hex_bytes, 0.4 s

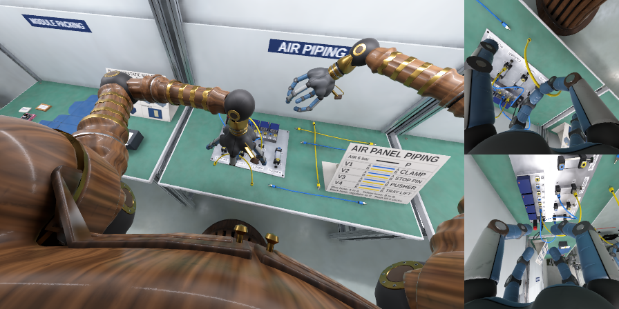R 297 527 608, -52 84 14, -79 -41 -46, 59, tips 0 -40 179, 38 0 179, 0 38 179, -38 0 179. L 20 578 333, 0 100 4, -30 4 -95, 0, tips 0 8 164, 116 0 177, 0 -9 164, -129 0 171. Base. Camera 871, 0 86 50, 100 0 0

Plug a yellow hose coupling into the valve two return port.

8017FB800800800800A438008008008008008008008008008008008008C65B25FA8FF7D49C6FFF800800800800800800800800800800800800800800800
